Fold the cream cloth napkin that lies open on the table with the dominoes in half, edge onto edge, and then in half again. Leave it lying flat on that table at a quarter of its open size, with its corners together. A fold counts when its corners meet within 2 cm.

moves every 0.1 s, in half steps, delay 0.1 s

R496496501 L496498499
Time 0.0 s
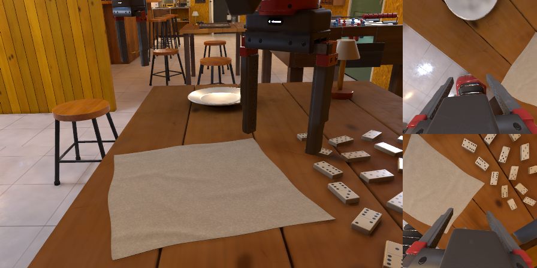C523 R522543338500600500568500426080e483442331 L458537447500600500568500427080e413472429

R497496503
R502496513503500499500 L496498499
R508492532507502498500
R516490556511504497500
R524484581516504497500
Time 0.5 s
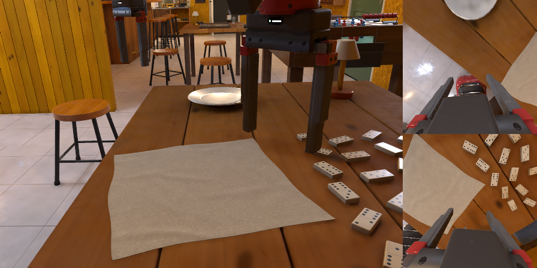C523 R522543340500600501568501426080e484443332 L458537447500600500568500427080e413472429

R530480607520506496500
R536476628527508496500
R538474649530512497500
R535472663534514498500e525520546
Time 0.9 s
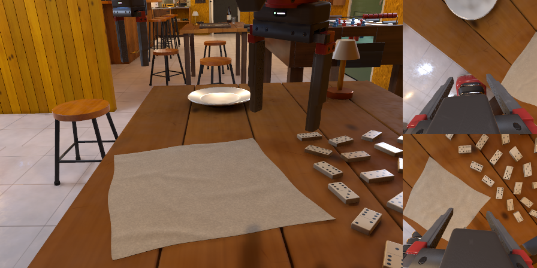C523 R526541355501599510566507425080e486443336 L458537447500600500568500427080e413472429

R530472672537516502500e529526554
R527474675539518504500
R520478677539522509500
R514488671538524512500
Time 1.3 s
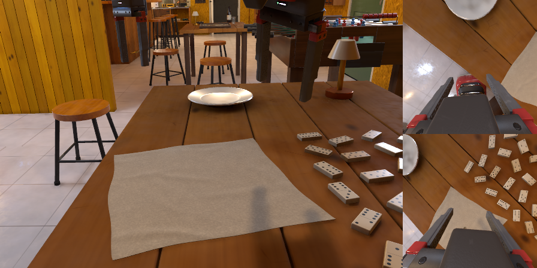C523 R532537381502596529559522422080e490447343 L458537447500600500568500427080e413472429

R505502659535526516500
R499516647530528516500
R490532629525530519500
R486546609519530519500e488596570
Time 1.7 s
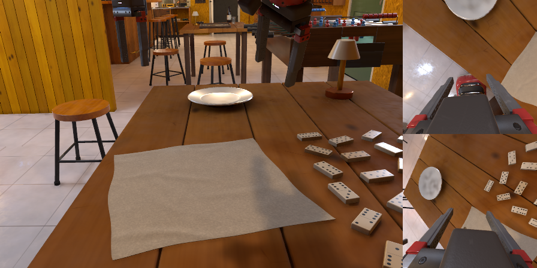C523 R534536407499589546546541421080e493456353 L458537447500600500568500427080e413472429

R480562586511530518500e477604570
R481570563504530514500e468604565
R477582539496530511500e460602558
R473584519489528507500e452596552
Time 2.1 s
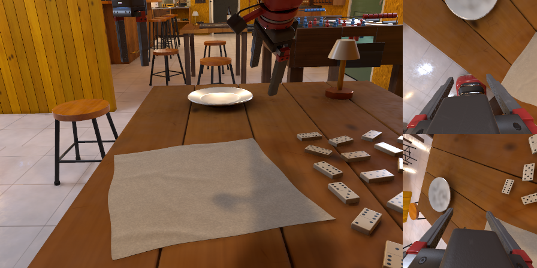C523 R532545422498585553529551419080e490471364 L458537447500600500568500427080e412472429

R473582500484526503500e443588545
R470580482480522498500e441584538
R474570470475520494500e439570531
R475558460472516489500e439560524
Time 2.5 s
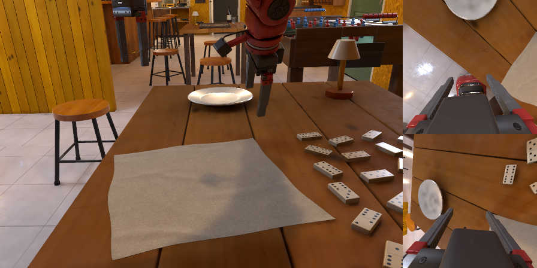C523 R528558424502588547515546413080e482485371 L458537447500600500568500427080e413472429

R479542455470512484500e443550521
R483526455468508481500e442536517
R488508458469504477500e446526512
R494492467470502476500e450514511
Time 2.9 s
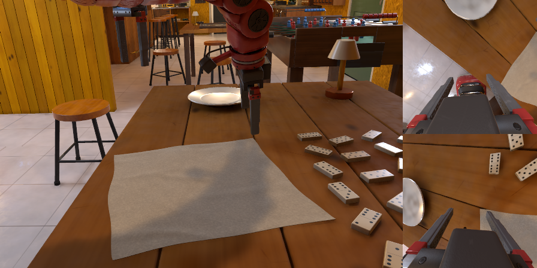C523 R525566418511594533511532406080e473494373 L458537447500600500568500427080e413472429

R496480473473498474500e456510511
R500470481475496473500e461502510 Le501502503
R499462489477494474500e465498510 Le499502502
R497460495479494474500e467496510
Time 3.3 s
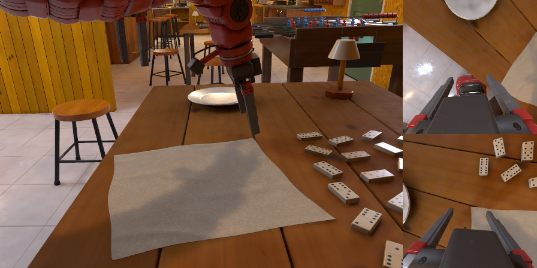C523 R524564413524595519514516402080e465497374 L458537447500600500568500427080e413472429

R499458504482494477500e475492511 Le501502504
R498462506485494480500e480492510 Le500500506
R498470506490494484500e484492510 Le500498506
R498474508494494487500
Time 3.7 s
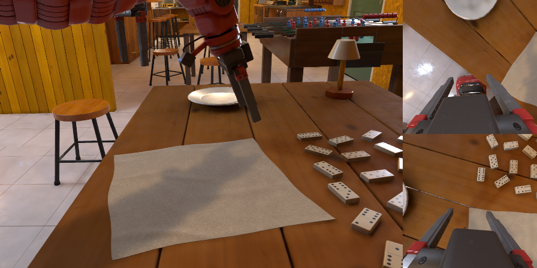C523 R524559413535593511518504402080e461497374 L458537447500600500568500427080e413472429

R498480508
R499486502497498495500
hold
hold
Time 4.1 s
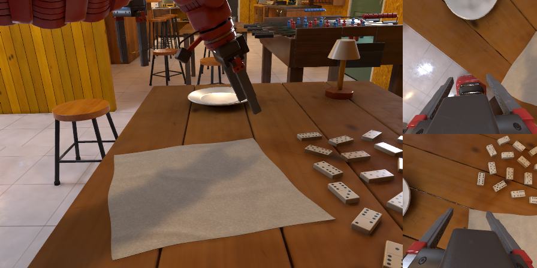C523 R524555414540591509521501402080e459496374 L458537447500600500568500426080e412472429

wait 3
R496496501
R494494500
hold
R496496499
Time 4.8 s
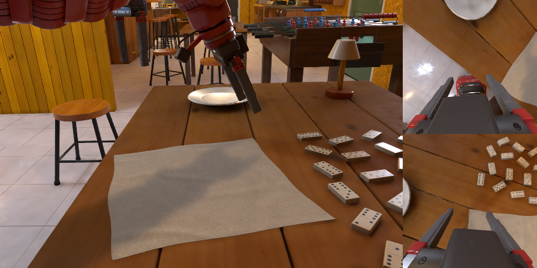C523 R524555414540591509521500402080e459496374 L458537447500600500568500427080e412472429

hold
hold
R500500500500500500460 L499508483500510494460e498516474
R501500498500500500460 L501522465499520489460e493532443
R501502498498500499460 L503540434500538481460e482552393
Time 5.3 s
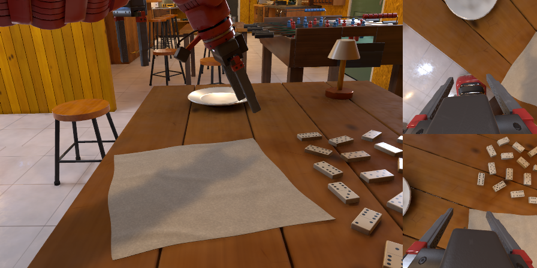C523 R524555414540591509521500402080e459496374 L458537447500600500567500426080e412472428

R501504498498500499460 L501554412504548476460
R502506501498500499470 L498566396505556472461
R502506501 L493570393509558473500
R502506501498498499500 L493568393511558472500
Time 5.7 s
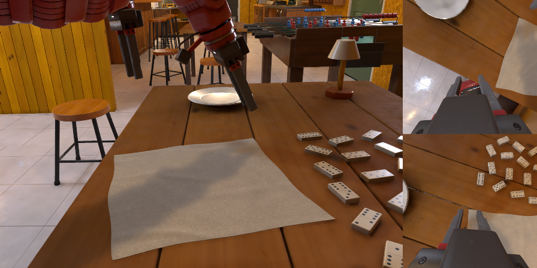C523 R524556413540591508521499402024e459496375 L460545435512599498549493413033e409480410

R502510501e501500511 L492564390512554475500e440596388
R502512501 L489558385512548477500
R503518499498500499500 L492546384514542477500
R503526499 L491542379513536479500e431564414
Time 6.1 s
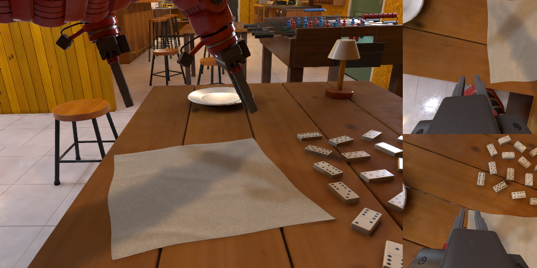C523 R525558413540591508522498402023e459496376 L458556418524597497521492403022e401492392

R502536501 L486550388509528484500
R502546501 L487556418508518490500
R498554499 L492556453
R498542499 L494542479501504496500
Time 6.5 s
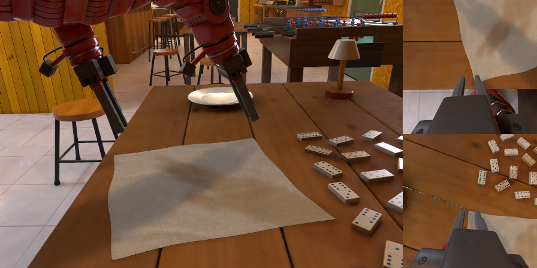C523 R526563414540591507522498402023e458497379 L457563401533594498503497400022e391500379

L496524492
hold
hold
hold
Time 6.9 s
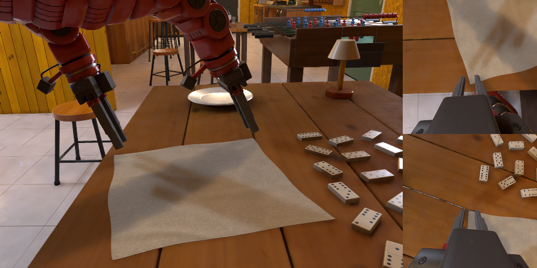C523 R526569414540591507522498402023e458499380 L457569398534594498501497400022e388503378

hold
hold
L497496501
L497494503
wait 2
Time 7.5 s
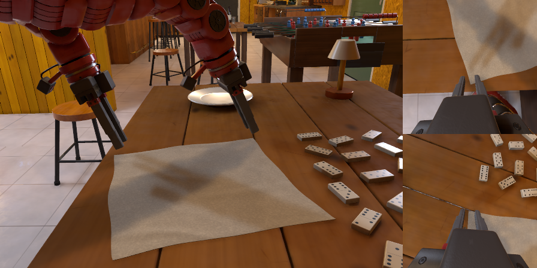C523 R526569414540591507522498402023e458499380 L457569399535594498501497400022e388503378

hold
L498500499
R496502499 L498502499
R494506498 L497508501
R492510499 L497510501
